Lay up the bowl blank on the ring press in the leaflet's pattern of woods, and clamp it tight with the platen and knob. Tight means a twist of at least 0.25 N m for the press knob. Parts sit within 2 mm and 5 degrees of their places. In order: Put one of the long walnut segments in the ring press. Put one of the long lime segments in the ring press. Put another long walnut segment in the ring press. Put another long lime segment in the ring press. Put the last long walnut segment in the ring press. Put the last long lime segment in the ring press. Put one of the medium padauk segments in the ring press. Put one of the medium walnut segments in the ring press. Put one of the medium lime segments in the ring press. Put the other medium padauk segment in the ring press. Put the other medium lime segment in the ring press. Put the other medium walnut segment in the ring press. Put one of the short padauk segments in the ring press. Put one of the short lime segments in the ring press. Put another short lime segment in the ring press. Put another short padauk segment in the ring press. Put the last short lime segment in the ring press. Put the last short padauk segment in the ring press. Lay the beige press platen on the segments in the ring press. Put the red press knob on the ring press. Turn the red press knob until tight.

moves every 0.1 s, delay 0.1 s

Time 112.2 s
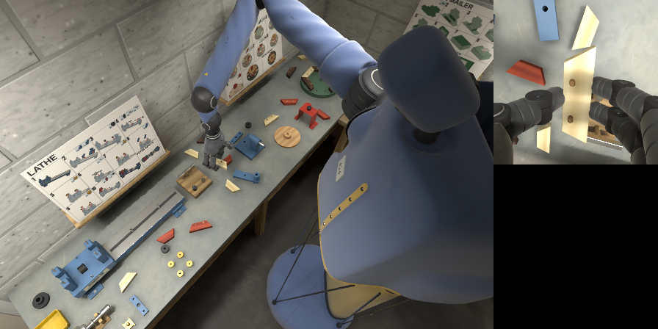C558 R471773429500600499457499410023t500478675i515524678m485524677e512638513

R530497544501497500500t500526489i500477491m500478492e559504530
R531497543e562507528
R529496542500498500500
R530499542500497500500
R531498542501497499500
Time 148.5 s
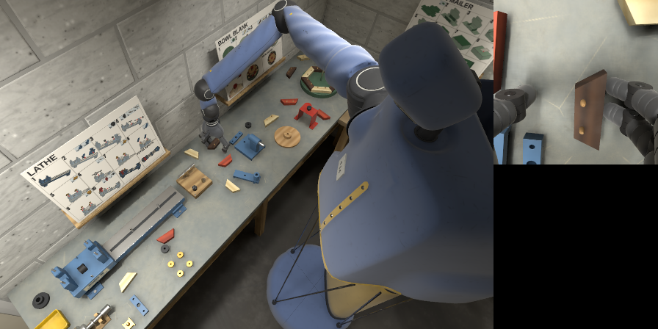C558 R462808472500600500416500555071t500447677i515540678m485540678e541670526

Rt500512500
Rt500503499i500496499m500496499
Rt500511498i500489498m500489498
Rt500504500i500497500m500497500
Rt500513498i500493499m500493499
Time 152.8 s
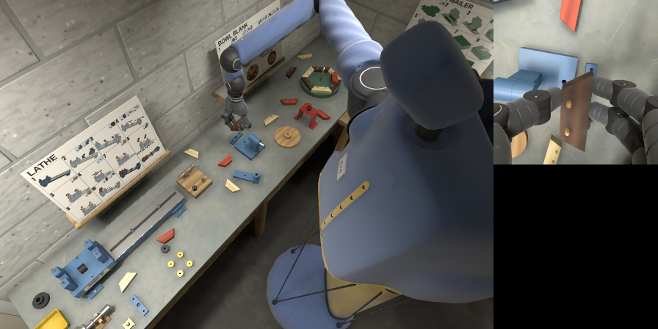C558 R494772479500600500420500560025t500476675i515524677m485524677e583653536

R540497535500504499500e557491500
R538498536500505499500e555492497
R538498536500505499500
R538498537500505499500
R539498538500505500500e552492491
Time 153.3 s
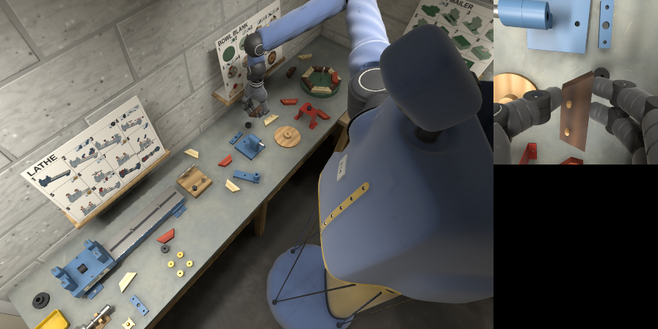C558 R514771497501600500425501566025t500476675i515524677m485524677e607649535

R538498537500505500500e550494489
R537498536501505500500e545493489
R538498538501505500500
R537498538501505500500
R539499538501505500500
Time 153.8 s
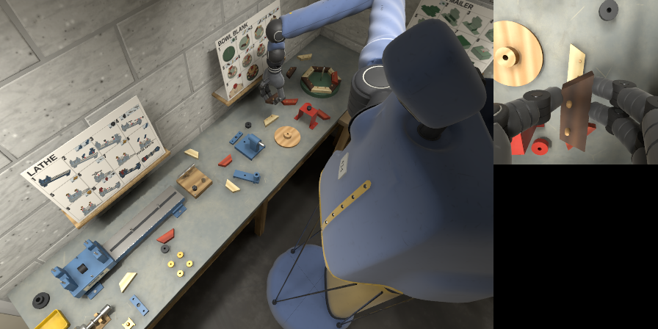C558 R534771519501600500431501573025t500476675i515524677m485524677e633644529

R538498538501505500500e533494486
R539499538500505500500e531495486
R537499539500505500500e525495488
R536498540501505500500e519495490
R534499541501505499500e516496492
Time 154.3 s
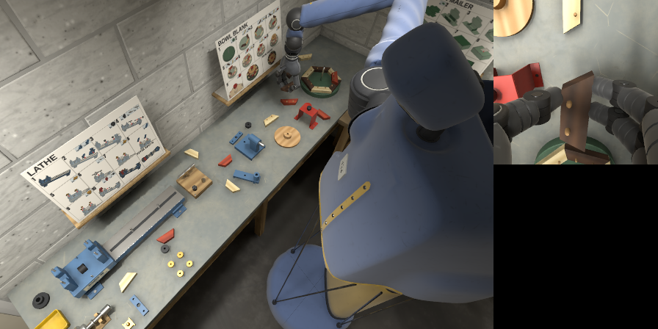C558 R557771543501600499439501579025t500476675i515524677m485524677e653639520

R531499543501505500500e508498495
R527499544501505500500e503499498
R526499546501505500500e500499500
R525499546501505500500e494501503
R526500546501505499500e493502504
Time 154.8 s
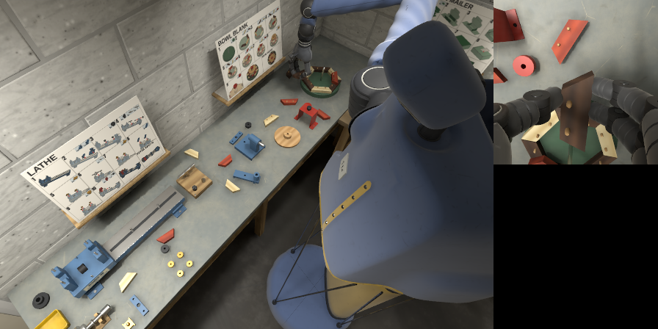C558 R571772565501600499446501584025t500476675i515524677m485524677e657638518

R526501545501505499500e492503505
R529503543501505500500
R531505541501505500500
R530511536501505499500
R527517532502505499500
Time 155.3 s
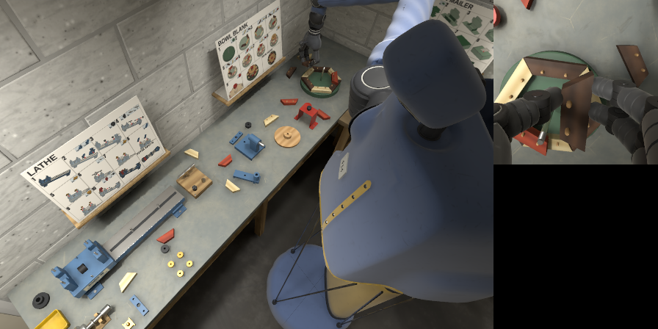C558 R589775592501600499455502589025t500476675i515524677m485524677e653639520

R519521524502504500500
R513522516e482515509
R506522506e485515507
R502520499e487513506
R500515496
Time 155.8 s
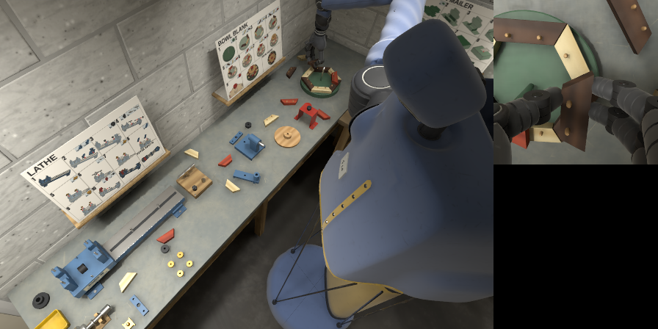C558 R597788603501600499459501591025t500476675i515524677m485524677e648644523

R499509497
R500506497
hold
hold
hold
